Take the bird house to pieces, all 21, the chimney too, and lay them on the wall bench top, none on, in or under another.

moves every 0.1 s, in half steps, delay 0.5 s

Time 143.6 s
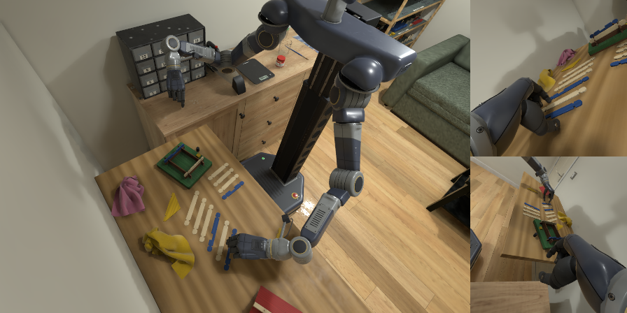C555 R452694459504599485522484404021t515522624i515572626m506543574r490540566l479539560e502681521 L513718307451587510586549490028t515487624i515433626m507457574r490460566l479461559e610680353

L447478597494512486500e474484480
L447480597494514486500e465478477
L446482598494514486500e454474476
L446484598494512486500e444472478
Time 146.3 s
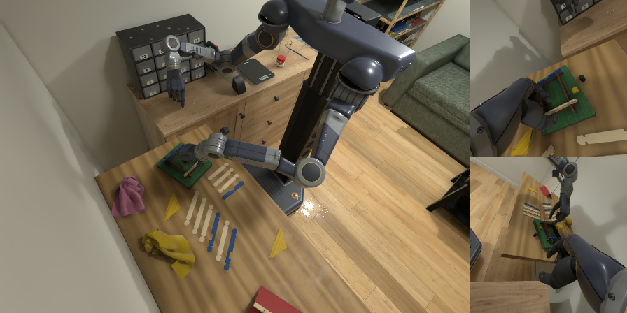C555 R452694459504599485522484404021t515522624i515572626m506543574r490540566l479539560e502681521 L471707385500600500586500449014t515474625i515433626m507457574r490460566l479461559e567658347

L503514499t500495500i501506500
L502510501t500495500i501507500
Lt500495500i501507500
Lt500495500
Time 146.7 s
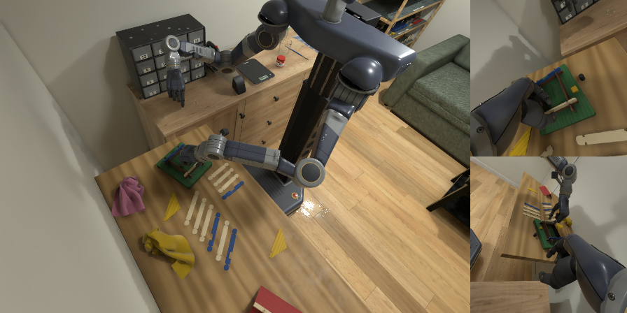C555 R452694459504599485522484404021t515522624i515572626m506543574r490540566l479539560e502681521 L471709385500600500586500449008t515470625i515438626m507457574r490460566l479461559e567659348

L504498500t500495500
Lt500497499i500504499
Lt500496498i500504499m500500498r500500498l500500499
Lm500500497l500500498
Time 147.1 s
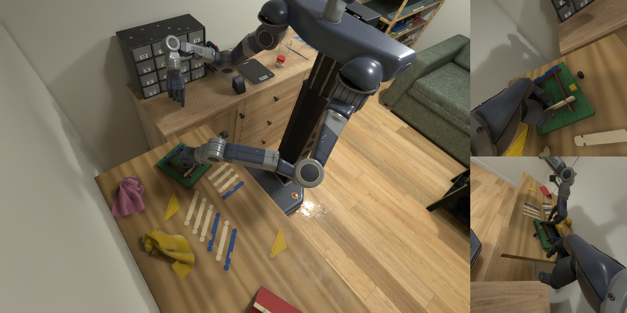C555 R452694459504599485522484404021t515522624i515572626m506543574r490540566l479539560e502681521 L471712385500600500586500449000t515465625i516445626m507457574r490460566l479461559e567660348

L503496499r500500497
L503490499m500500498
L502484501
L503482499
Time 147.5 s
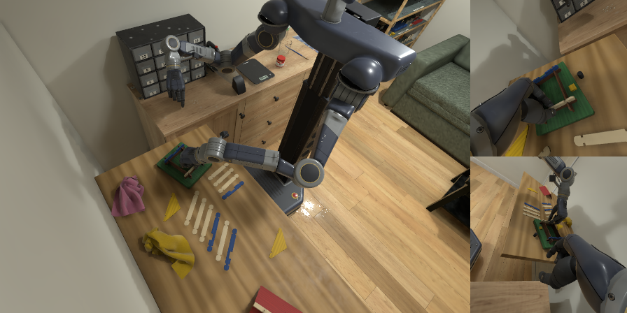C555 R452694459504599485522484404021t515522624i515572626m506543574r490540566l479539560e502681521 L471712385500600500586500449000t515463625i516448626m507457574r490460566l479461559e567660348

L503478499
L503478499
L502486501
hold
